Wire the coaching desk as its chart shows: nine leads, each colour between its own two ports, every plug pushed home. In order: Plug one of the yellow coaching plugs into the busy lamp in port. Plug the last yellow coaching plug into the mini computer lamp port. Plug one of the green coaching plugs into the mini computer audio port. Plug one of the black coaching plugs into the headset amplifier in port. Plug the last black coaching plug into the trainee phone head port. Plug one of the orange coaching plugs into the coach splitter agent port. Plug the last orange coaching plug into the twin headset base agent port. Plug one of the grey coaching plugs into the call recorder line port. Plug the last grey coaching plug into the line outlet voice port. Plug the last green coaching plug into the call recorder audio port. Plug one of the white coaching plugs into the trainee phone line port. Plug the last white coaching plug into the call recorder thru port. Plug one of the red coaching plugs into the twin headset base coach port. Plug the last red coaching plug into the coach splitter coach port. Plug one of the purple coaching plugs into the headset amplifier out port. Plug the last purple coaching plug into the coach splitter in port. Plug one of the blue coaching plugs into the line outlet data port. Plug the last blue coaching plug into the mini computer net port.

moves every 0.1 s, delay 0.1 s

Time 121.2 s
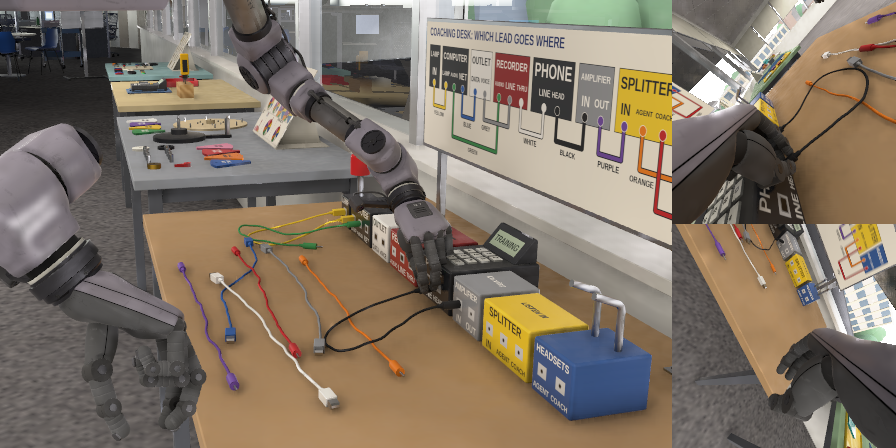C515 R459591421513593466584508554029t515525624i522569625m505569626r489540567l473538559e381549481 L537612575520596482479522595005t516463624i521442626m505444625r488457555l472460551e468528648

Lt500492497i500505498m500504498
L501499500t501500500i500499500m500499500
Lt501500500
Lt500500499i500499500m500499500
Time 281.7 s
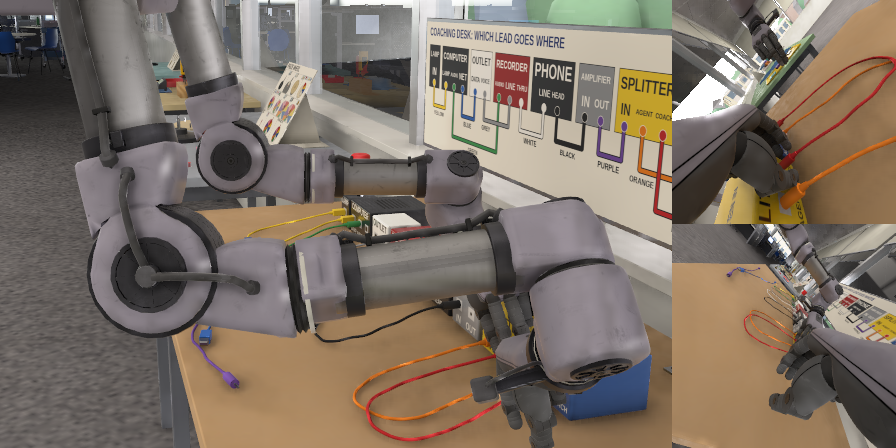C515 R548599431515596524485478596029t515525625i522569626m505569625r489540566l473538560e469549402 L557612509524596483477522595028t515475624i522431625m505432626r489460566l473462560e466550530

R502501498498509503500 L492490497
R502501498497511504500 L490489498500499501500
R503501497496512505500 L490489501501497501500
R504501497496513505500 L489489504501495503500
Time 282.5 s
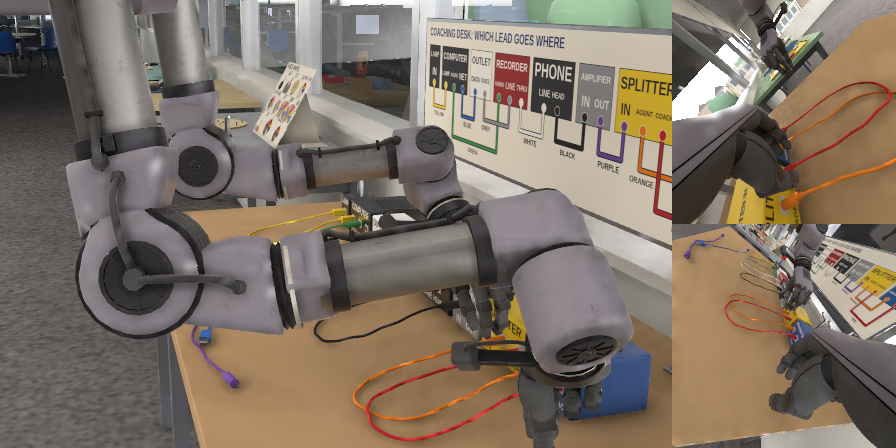C515 R551600428507599510523489597029t515525625i522569626m505569625r489540566l473538560e465550406 L548602512519598489463517591030t515476624i522431625m505431626r489460566l473462560e454552527

R505501496495516506500 L491495512502485508500
R504502496495516506500 L491497512502484508500
R505502496495516505500 L492498513502484507500
R505502496496516505500 L493499512502484507500
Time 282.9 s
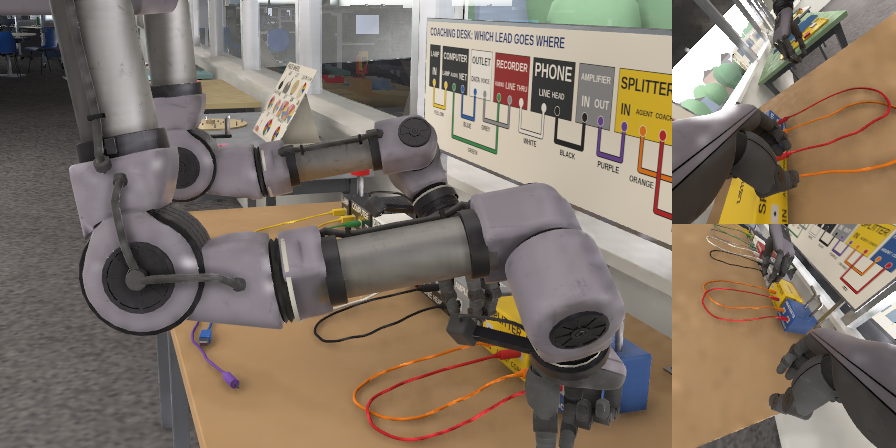C515 R552601426499600502543498590029t515525625i522569626m505569625r489540566l473538560e465551409 L544601517510599495444510582030t515476624i522431625m505431626r489460566l473462560e450552525

R505502495496517504500 L493500513502484507500
R505502495496518504500 L494500512502485507500
R504502495497518503500 L495501512502486507500
R504502495497517502500 L496500511502486505500
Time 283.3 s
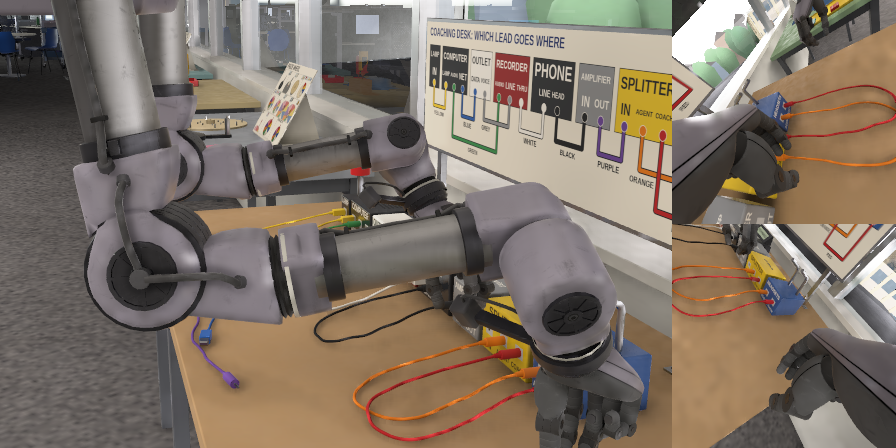C515 R554602424492600498565507576029t515525625i522569626m505569625r489540566l473538560e465551413 L541600522500600499426501567030t515476624i522431625m505431626r489460566l473462560e446552524

R504502494497517501500 L497500510502486504500
R504502495498517501500 L497500511502487504500
R505502495498518500500 L497501511502487503500
R505502495498518499500 L497501511502487502500
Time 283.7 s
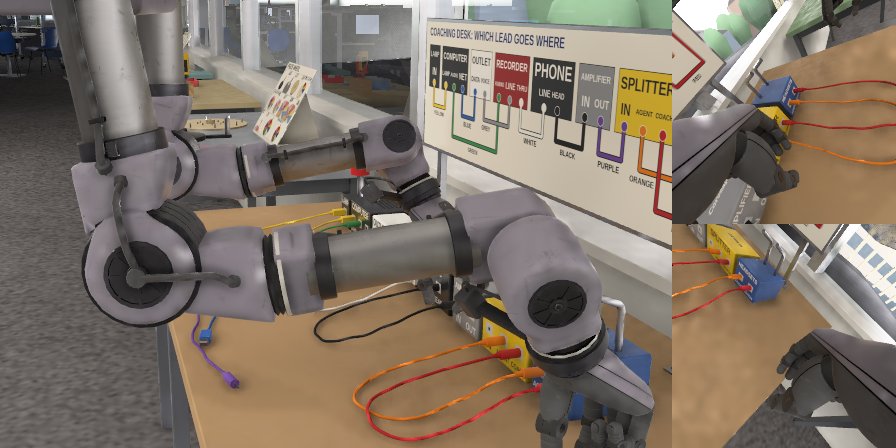C515 R556603421489599497582511557029t515525625i522569626m505569625r489540566l473538560e463552416 L539601527493600500414494550030t515476624i522431625m505431626r489460566l473462560e445552523

R503502494498518499500 L497501511501486502500
R503502494499517498500 L498501511501487501500
R504502494499518497500 L499501511501487500500
R504502494499516496500 L499502510501488499500
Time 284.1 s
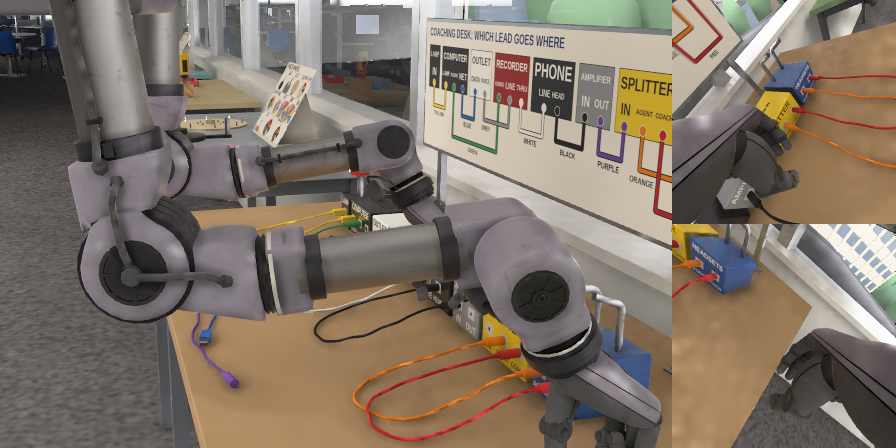C515 R558603419490599498594510533029t515525625i522569626m505569625r489540566l473538560e461552419 L538601532491600500406491532030t515476624i522431625m505431626r489460566l473462560e442552523

R503502495500513496500 L499502509501490499500
R502502496500510497500 L499502507501492499500
R502501497500507498500 L500501505501495499500
R502500499500505498500 L500501503501497500500
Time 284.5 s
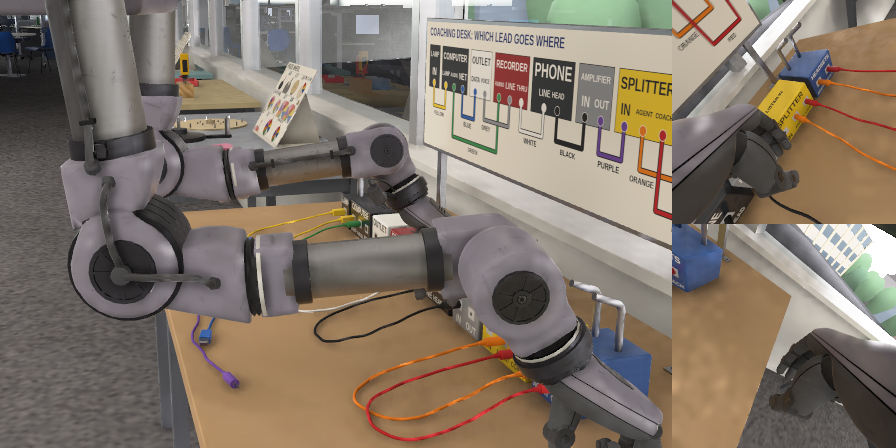C515 R559604417494600500599506513029t515525625i522569626m505569625r489540566l473538560e458552422 L537602536492600500402492517030t515476624i522431625m505431626r489460566l473462560e440552523

R501500499500503499500 L500501502501498500500
R500501499500502499500
L499500500500499500500
hold
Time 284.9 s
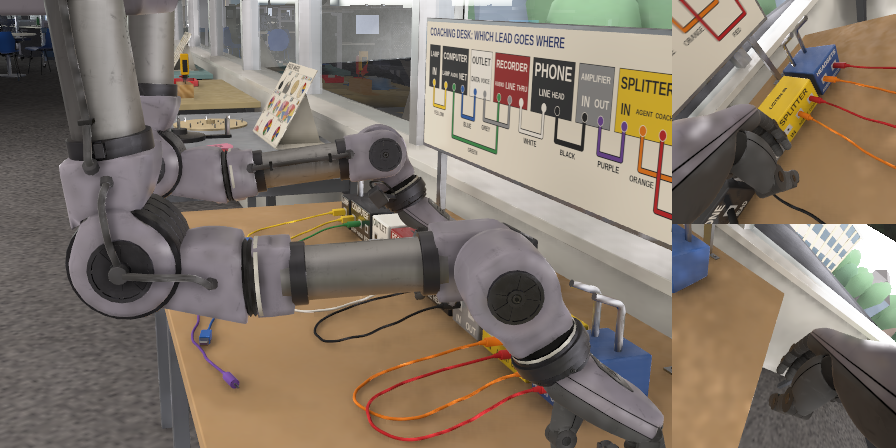C515 R560605416497600500600503507029t515525625i522569626m505569625r489540566l473538560e458552422 L537602537492600501401492513030t515476624i522431625m505431626r489460566l473462560e439552523

L500500500
B500501500
B496503501
B490508504
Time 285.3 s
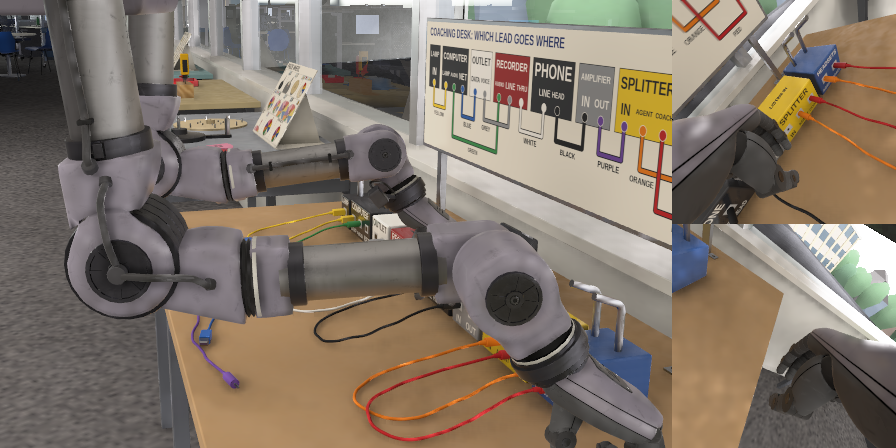C515 R560605416497600500600503507029t515525625i522569626m505569625r489540566l473538560e458552423 L537602537492600500401492512030t515476624i522431625m505431626r489460566l473462560e439552523

B483513507
R498501502 B476518509
B469523511
B463529513
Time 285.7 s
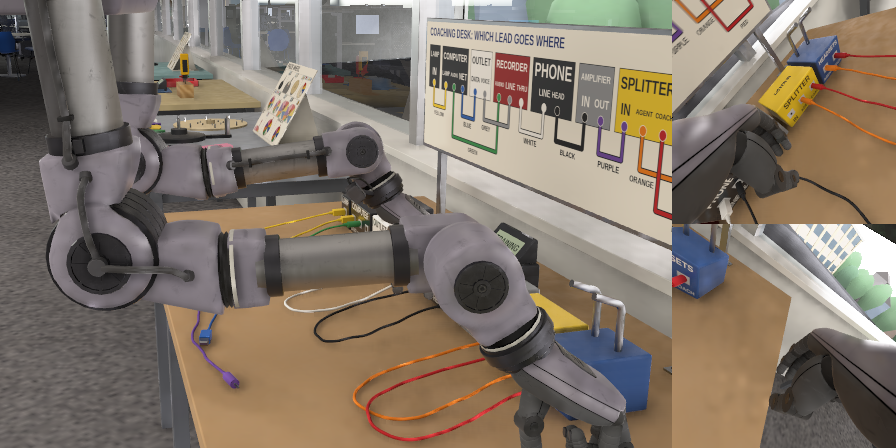C515 R553604425497600500600503509029t515525625i522569626m505569625r489540566l473538560e452552428 L528602544492600500401492510030t515476624i522431625m505431626r489460566l473462560e432552527

B458533516
B454535517
B450537518
B447540519
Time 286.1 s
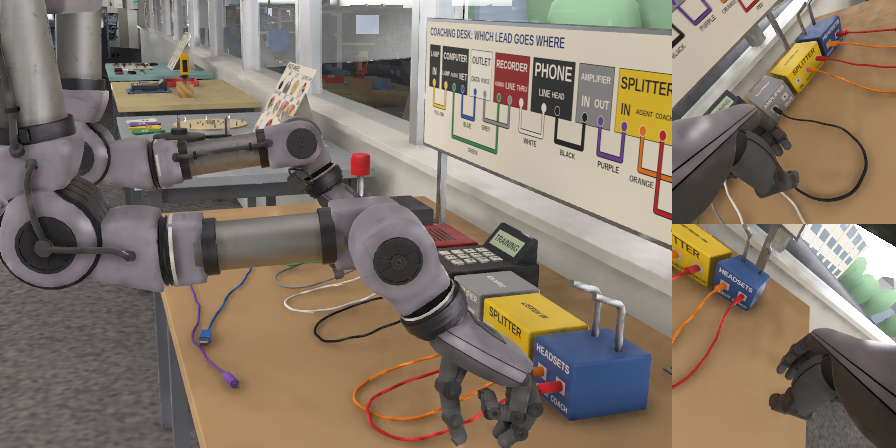C515 R533604446497600500599503515029t515525625i522569626m505569625r489540566l473538560e430552445 L501602565492600500400492505030t515476624i522431625m505431626r489460566l473462560e404552543

B445541520
B443542521
B443542521
B445541520
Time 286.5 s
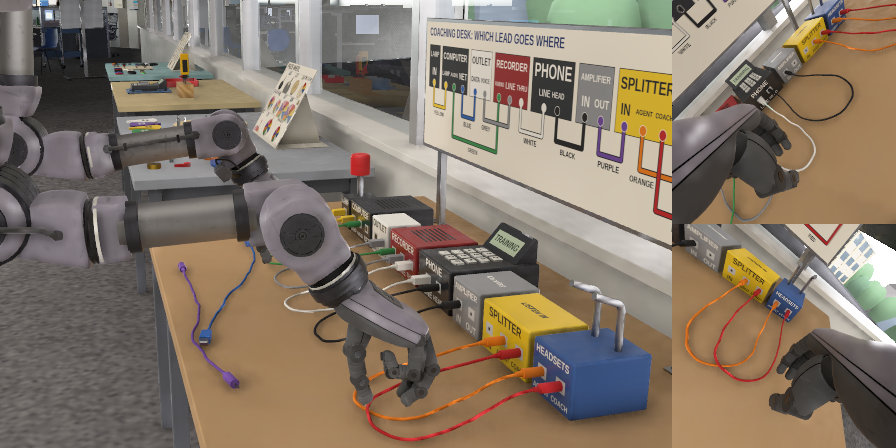C515 R512605466497600500598503520029t515525625i522569626m505569625r489540566l473538560e413552457 L474602582492600499400492500030t515476624i522431625m505431626r489460566l473462560e382552554

B446541520
B450538519
B453536518
B458532516
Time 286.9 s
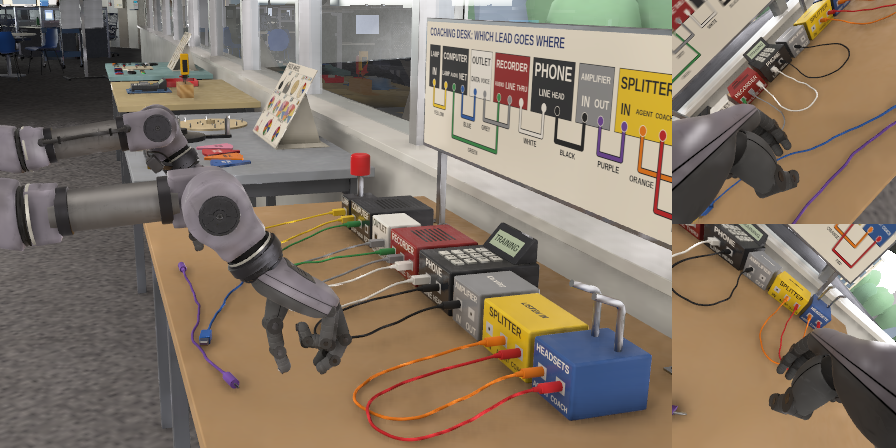C515 R489605486497600499597504526029t515525625i522569626m505569625r489540566l473538560e390552472 L444602600492600499401492494030t515476624i522431625m505431626r489460566l473462560e354552567

B462529514
B469523511
B475518509
B482514506
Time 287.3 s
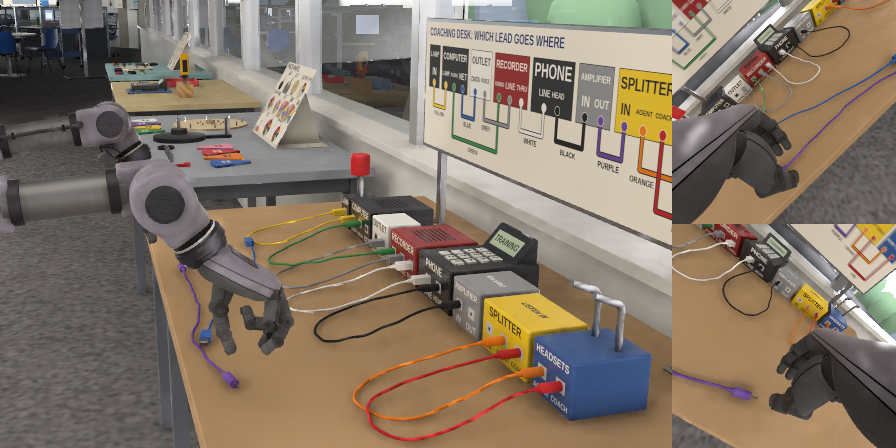C515 R472605499497600499596503529029t515525625i522569626m505569625r489540566l473538560e373552481 L423602611492600499401492490030t515476624i522431625m505431626r489460566l473462560e333552575

B490509504
hold
hold
hold
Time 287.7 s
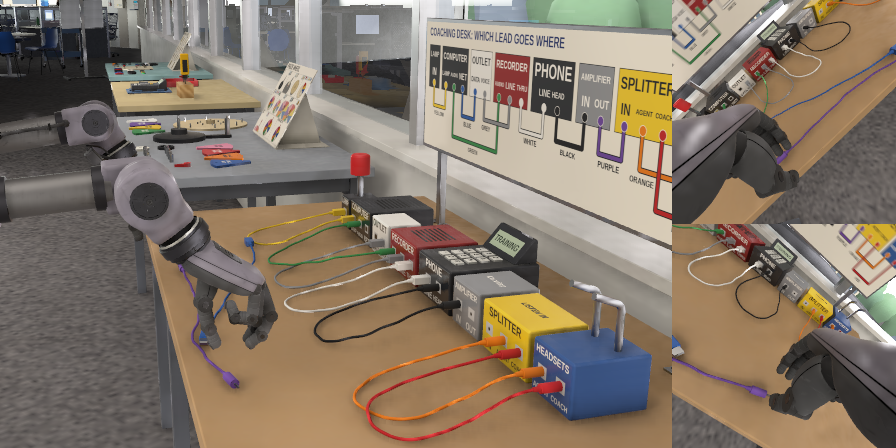C515 R468605502497600499595503530029t515525625i522569626m505569625r489540566l473538560e367552484 L418602614492600499401492489030t515476624i522431625m505431626r489460566l473462560e326552577

hold
hold
hold
hold
L502500502500499500500
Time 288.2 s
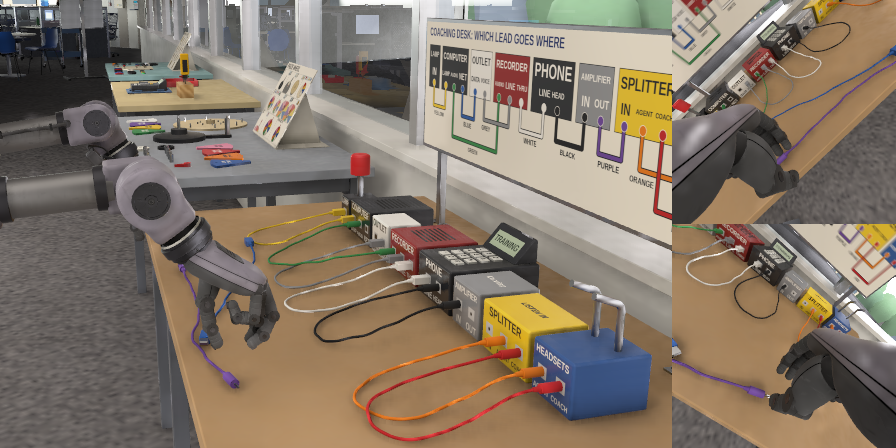C515 R468605502497600499595503530029t515525625i522569626m505569625r489540566l473538560e368552484 L418602613492600499401492489030t515476624i522431625m505431626r489460566l473462560e326552577

L504501506500497500500
R501500500 L509502511501493499500
R501500501 L513503515501490499500
L515504518501488498500
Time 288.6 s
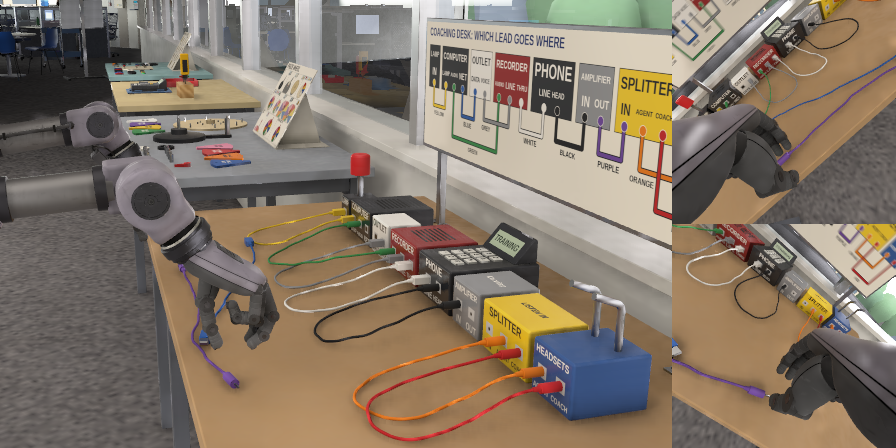C515 R468605502497600499595503530029t515525625i522569626m505569625r489540566l473538560e368552484 L420602616493600499402492484030t515476624i522431625m505431626r489460566l473462560e328552578

R501500501 L516504521501488498500
R501500501 L513503517501490498500
L511502513501492498500
L507502508501495499500
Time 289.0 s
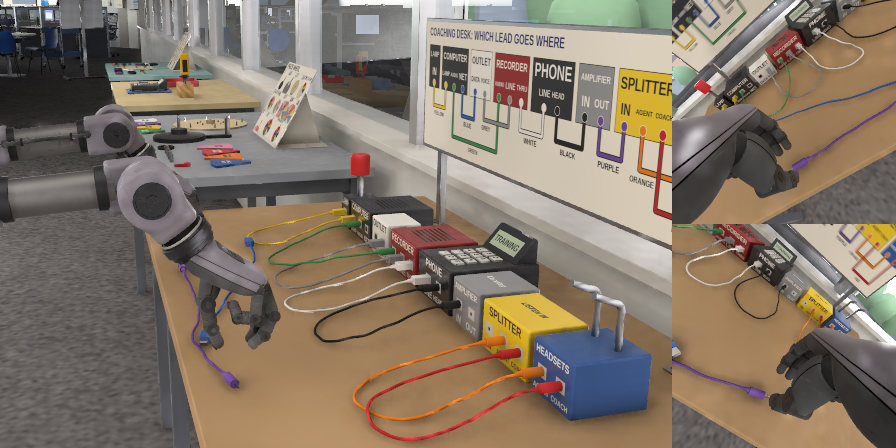C515 R469605502497600499595503530029t515525625i522569626m505569625r489540566l473538560e368552484 L426604624495600498406495468030t515476624i522431625m505431626r489460566l473462560e333553583

L504501505
L501500502500499499500
hold
hold
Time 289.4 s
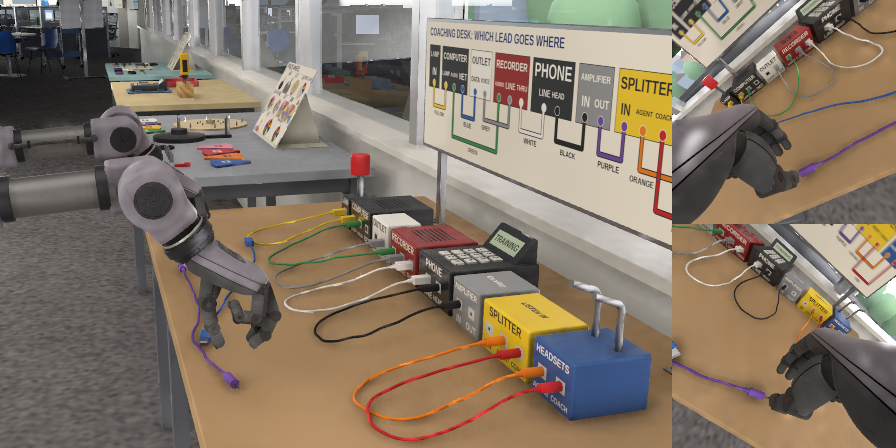C515 R469605502497600499595503530029t515525625i522569626m505569625r489540566l473538560e368552484 L429604626497600499407497463030t515476624i522431625m505431626r489460566l473462560e335553584

hold
hold
R500501500500498500500t500505500i500496500m500497500 L500502499t500497500i500503500m500504500
R499503501500496500500i500495500m500495500 L500504499500501500500t500495500i500505500m500505500
R497506503500493500500m500495500 L500508499500502500500
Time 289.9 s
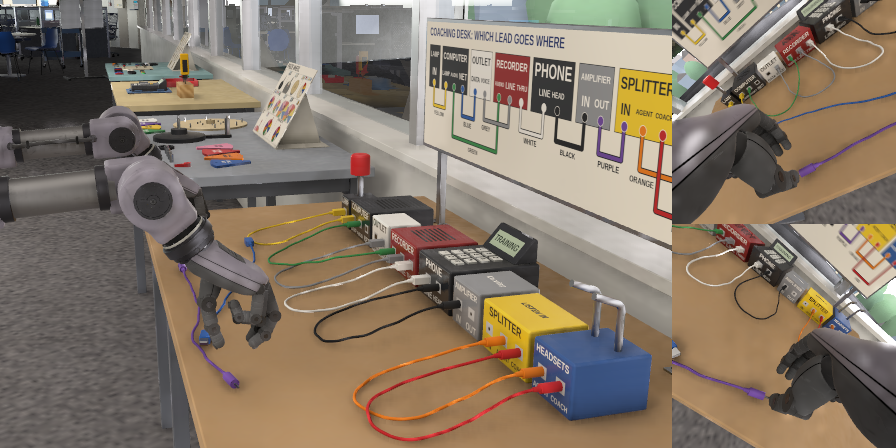C515 R469605502497600499595503531028t515526625i522568626m505569625r489540566l473538560e368552484 L428605626497600499407497463029t515475624i522431625m505432626r489460566l473462560e334553584

R495510505500491500500t501506498i500497499m500497499l500500499 L499511499500503500500t500498500i500501500m500502499
R495515505500490500500t500500499i500499500m500499500l500499500 L499515498500504500500t501491498i500504499m500505498r500500498l500500498
R495518504500490500500t500499500 L499518497500504500500t500499500i500501500m500501500r500500499l500501500
R497517503500493500500 L500516497t500496499i500503499m500502499l500500499
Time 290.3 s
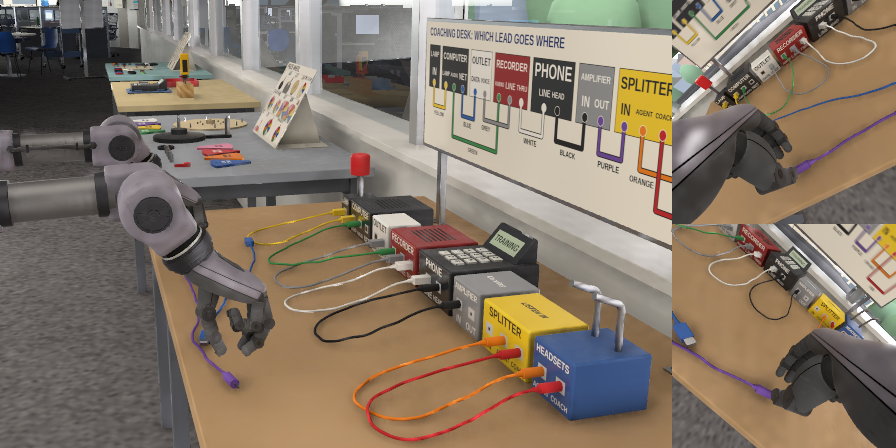C515 R467609504497600499590503543016t515532624i522563625m505564625r489540566l473538559e368552483 L428610626497600499406497467019t515470624i522435625m505437625r489460566l473462559e334553584

R498516502 L501515498500501500500t499503501i500499500m500497501r500500501l500500501
R499514501l500501500 L501514499
R500513501 L500513499m500498501
R500510500 L500510499i500499501
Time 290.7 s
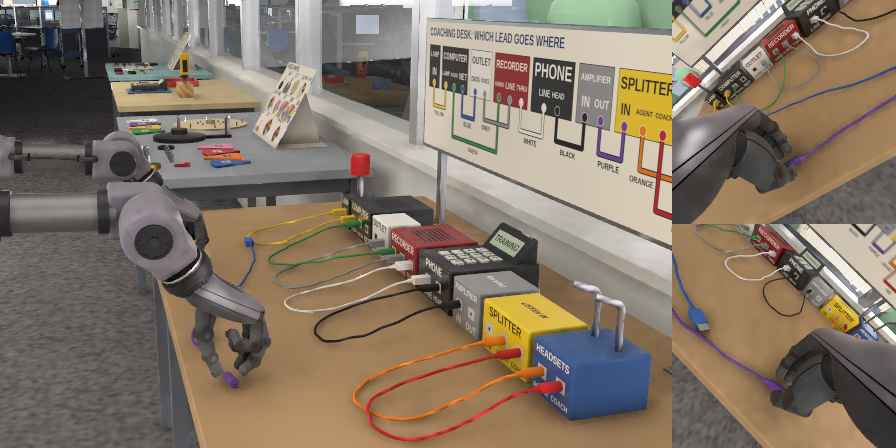C515 R466616505497600498587504548019t515530624i522564626m505564625r489540566l473537560e369552483 L428616625497600499405496469017t515469624i522437625m505437625r489460566l473463559e335553585

R500507500 L500507499
R500504500 L500503500
hold
hold
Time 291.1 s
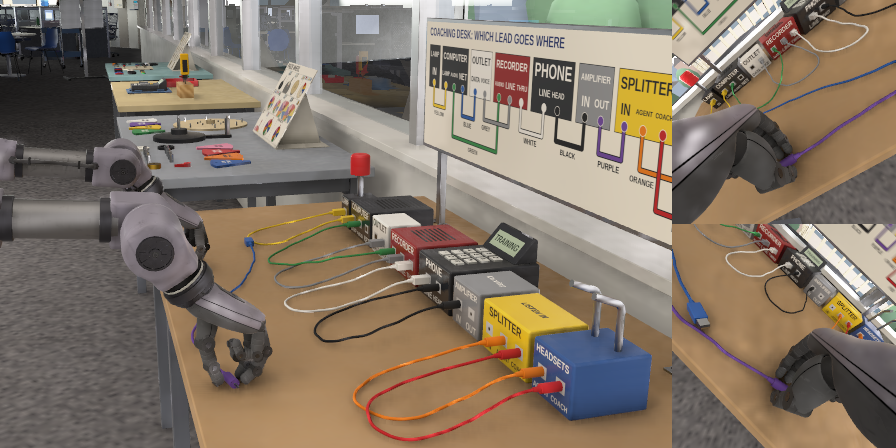C515 R467619505497600499587503548018t515530624i522562625m505564625r489540566l473538560e370552483 L429619625497600499405497469018t515470624i522437625m505436625r489460566l473463559e336553585

R498501499i500502500
Rt500502500i500500501m500499500 L499501500t500499500i500501500m500502500
Rt500505500i500496500m500495500 Lt500495500i500504500m500505500
Rt500505500
Rt500505500i499494500m500495500 Lt500496500i500505500m500505500
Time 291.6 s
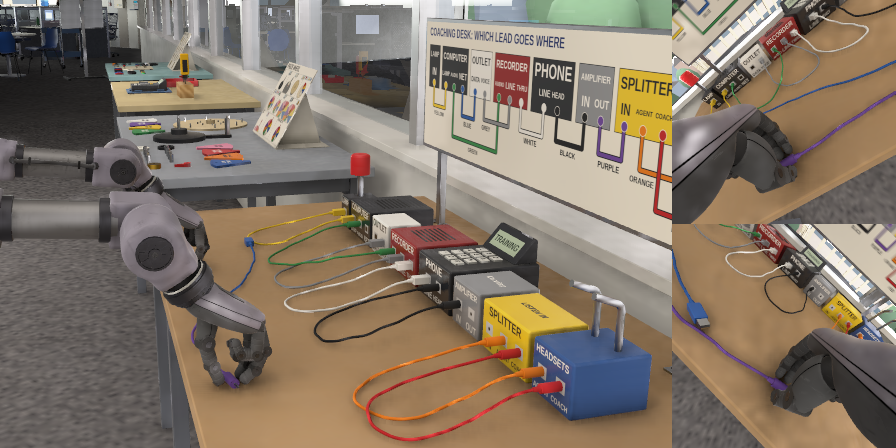C515 R467619505497600499587503548014t515532625i522561626m505561625r489540566l473538560e369552483 L429619625497600499405497469013t515467624i522439625m505439625r489460566l473463559e336553585

Rt500505500i500495500m500495500 L498501499t500496500i500505500m500505500
Rt500501500i500498500m500499500 Lt500501500i499505500m500500499
R498501499t501509497i500496498m500496498r500500499l500500499 L498501499t501494498i500502499m500502498
Rt502518493i499492496m500493496r500500497l500500497 Lt502485495i500506497m500506497r500500497l500500498
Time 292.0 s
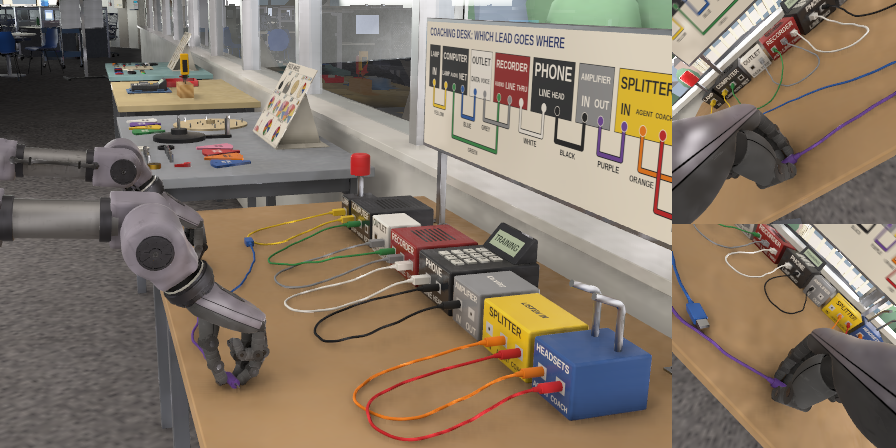C515 R467619505497600499587503548010t515534625i521558626m505559626r489540566l473538560e369552483 L429619625497600499405497469010t515467625i521442626m505442625r489460566l473463559e336553585

Rt503524490i499489495m500490494 Lt503477491i499509496m500510496
Rm500490495r500500497 Li499511496m500510496r500500497l500500497
Ri499488496m500489495r500500497l500500498 Lt502479492m500511495r500500497
Rl500500498 Lr500500497l500500498
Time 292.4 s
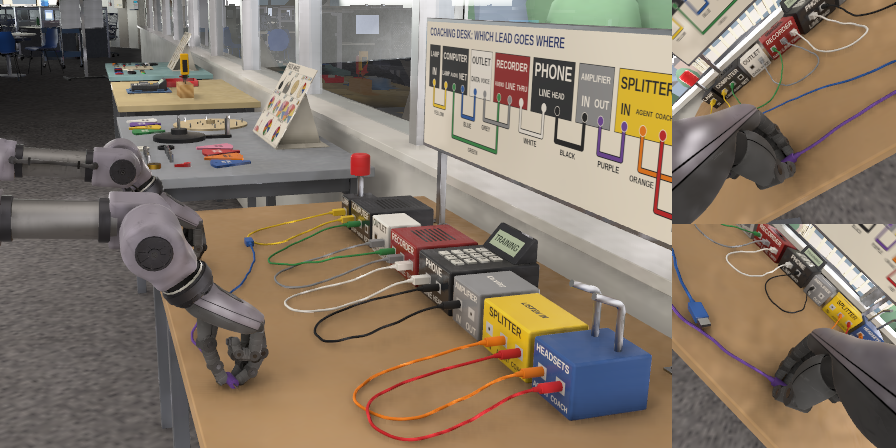C515 R466619505497600498587503548007t515536624i521558625m505558625r489540563l473538557e369552483 L428619624497600499405497469007t515464624i521442625m505442625r489460563l473463557e335553585

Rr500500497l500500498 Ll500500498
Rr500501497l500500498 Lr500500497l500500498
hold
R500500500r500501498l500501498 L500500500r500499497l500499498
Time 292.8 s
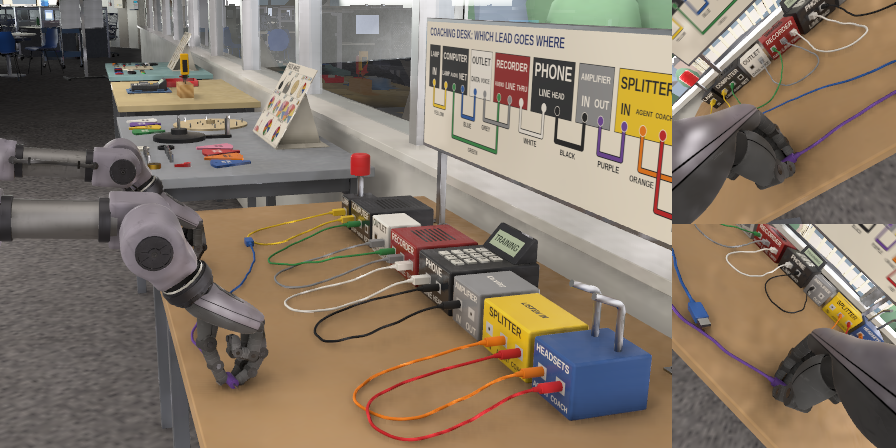C515 R466619505497600498587503548006t515536624i521558625m505558625r489540559l473538554e369552483 L428619624497600499405497469006t515464624i521442625m505442625r489460560l473463555e336553585

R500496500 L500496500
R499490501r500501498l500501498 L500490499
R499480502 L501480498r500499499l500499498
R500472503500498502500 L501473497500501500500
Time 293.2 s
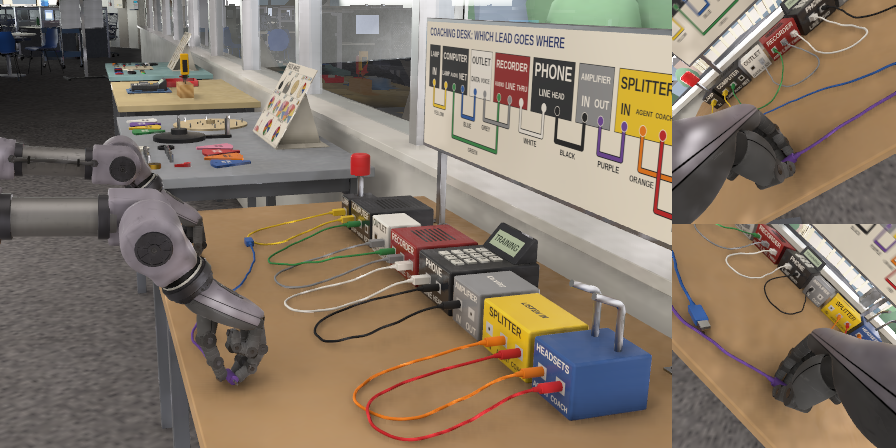C515 R466616505497600498587504548006t515537624i521558625m505558625r488542557l473539552e368552483 L428616624497600499405497469000t515458622i521445624m505446623r488459557l473462553e335553584

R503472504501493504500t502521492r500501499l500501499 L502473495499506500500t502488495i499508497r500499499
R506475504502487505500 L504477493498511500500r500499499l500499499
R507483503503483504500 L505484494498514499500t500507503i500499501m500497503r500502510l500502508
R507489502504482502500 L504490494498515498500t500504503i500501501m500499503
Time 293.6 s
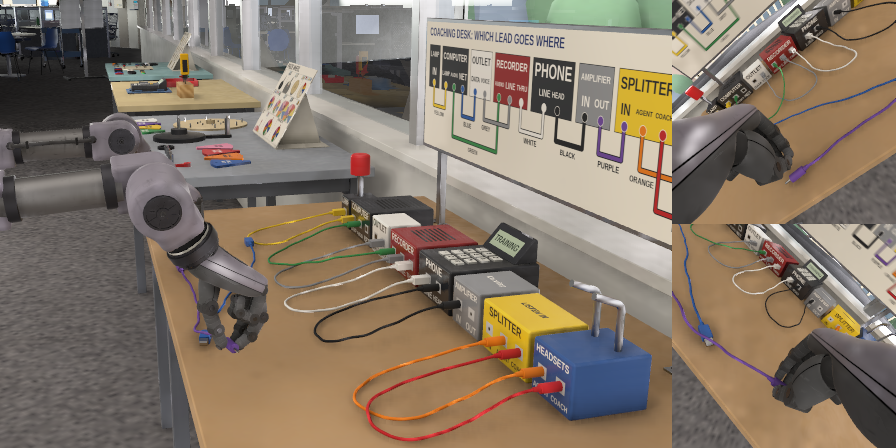C515 R467606507493600499582507557006t515536624i521558625m505558625r488543556l472540551e372552482 L429606622497600498403496477000t515454621i521446624m505449622r488458556l472461551e335553584

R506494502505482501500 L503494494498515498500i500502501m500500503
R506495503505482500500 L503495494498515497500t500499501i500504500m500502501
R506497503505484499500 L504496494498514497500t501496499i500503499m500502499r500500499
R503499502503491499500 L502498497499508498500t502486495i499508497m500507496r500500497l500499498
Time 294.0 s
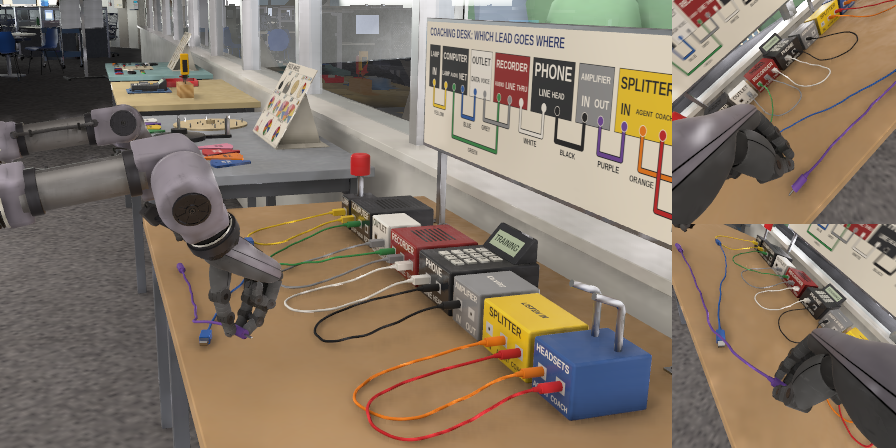C515 R469602508491600503564504577006t515536624i521558625m505558625r488543555l472540551e380551476 L431603619499600496400499499000t515459624i521447626m505448626r489460566l473463559e334553588

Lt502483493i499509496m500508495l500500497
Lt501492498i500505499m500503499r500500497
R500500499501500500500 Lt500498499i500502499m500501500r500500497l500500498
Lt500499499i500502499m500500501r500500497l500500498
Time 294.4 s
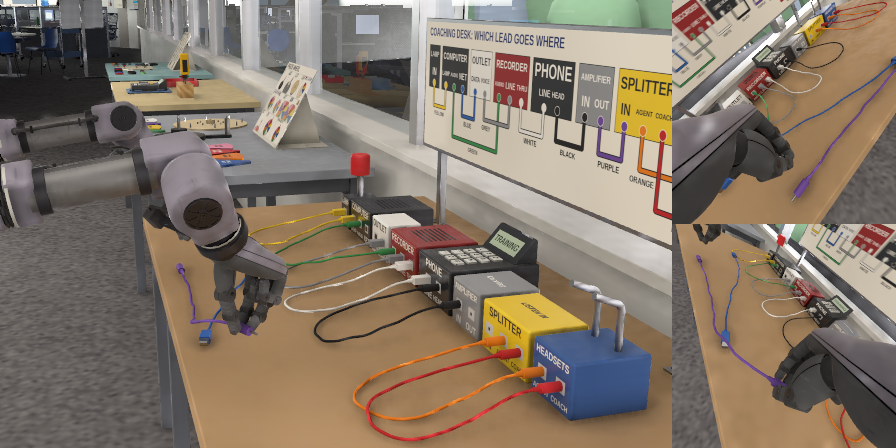C515 R470602509492600504558501582006t515536624i521558625m505558625r488543555l472540551e382550475 L431602618501600495400501507000t515456623i521447625m505451624r489460563l473463557e334553590

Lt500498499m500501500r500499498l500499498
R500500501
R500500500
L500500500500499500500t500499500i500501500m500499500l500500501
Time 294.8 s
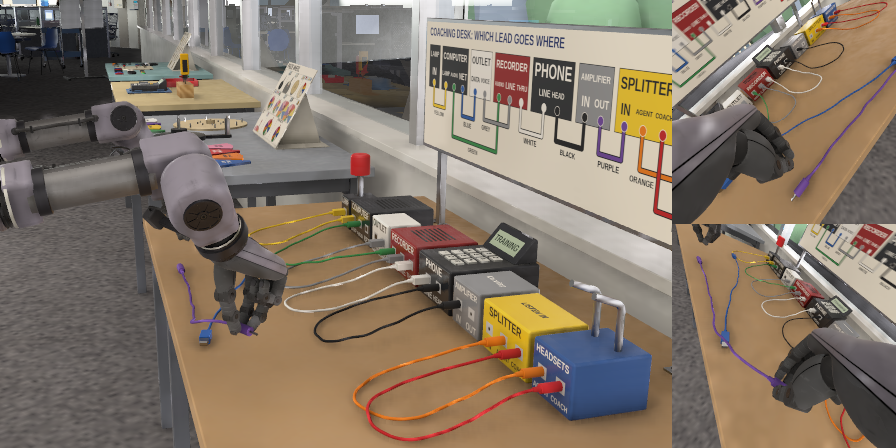C515 R470602508492600505558500582006t515536624i521558625m505558625r488543555l472540551e382550474 L431602619501600495400501506000t515458624i521447625m505450625r489459560l473462554e334553590

L499500501500498501500t500507501i501493501m500491501r500500503l500500503
L498501504500495501500t500515501i501492500m500488501r500501505l500501505
L498501506501492502500t500517500i501486500m500483500r500501505
L496503508501489502500t500512500i501489500
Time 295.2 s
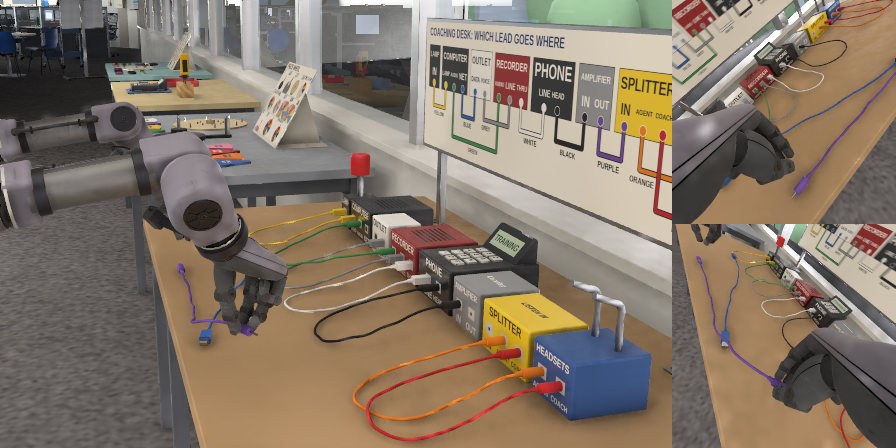C515 R470602508492600505558500582006t515536624i521558625m505558625r488543555l472540551e382550474 L431603619500600495400500503006t515463625i521443626m505443626r489459563l473462557e334553590

L496503509502486502500i501492500
L495503510502485502500r500500501
L495503509502486502500
L496503508502488502500
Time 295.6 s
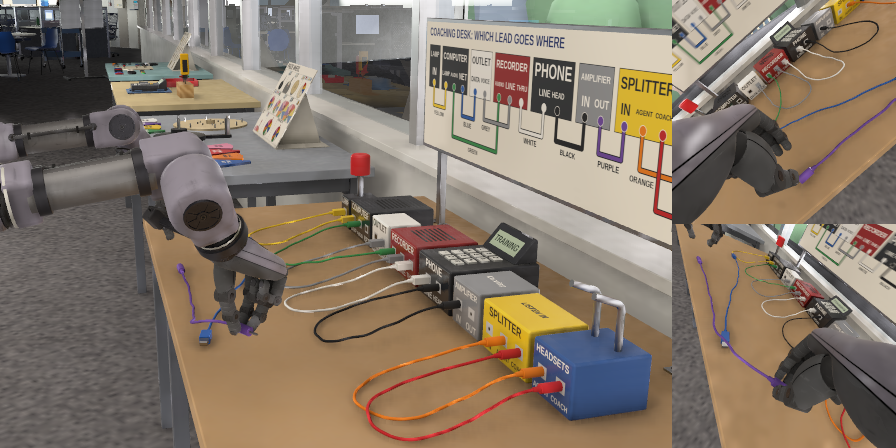C515 R470602508492600505558500582006t515536624i521558625m505558625r488543555l472540551e382550474 L429604623498600497401498483029t515475625i522431625m505431625r489460566l473463559e334553587

L497502506502491501500
L498501505501494500500
L499501503501497500500
hold
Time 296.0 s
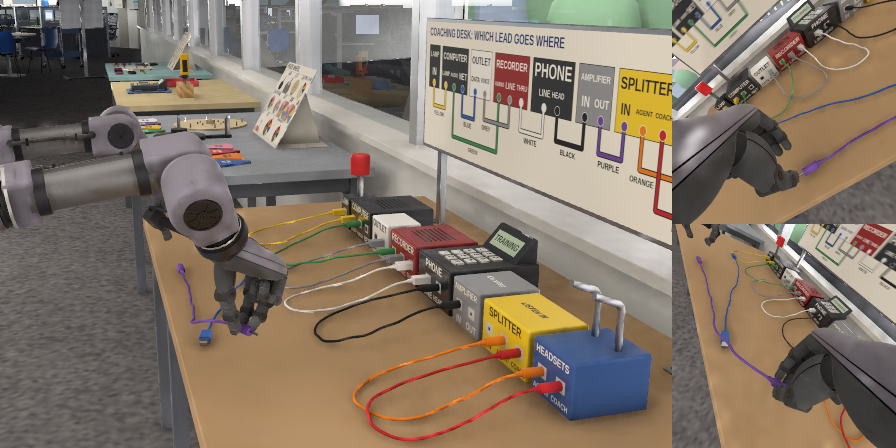C515 R470602508492600505558500582006t515536624i521558625m505558625r488543555l472540551e382550474 L428605626497600499405496470029t515476625i522431625m505431625r489460566l473463559e333553585

hold
L500500500500500500500
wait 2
L500503498t500496500i500502500m500502500
L500508495t500495500i500505500m500505500
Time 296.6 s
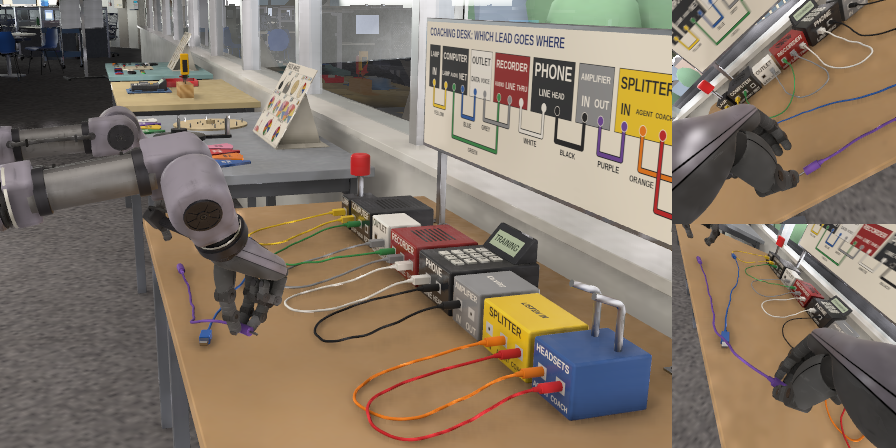C515 R470602508492600505558500582006t515536624i521558625m505558625r488543555l472540551e382550474 L428605626497600499405497469029t515476625i522431625m505431625r489460566l473463559e333553585

L501516492
L501521491t501493498i500503499m500502499r500500499
L501520493t500499500i500501500m500501500r500500499
Ri499487495m500490495 L501517496r500499500
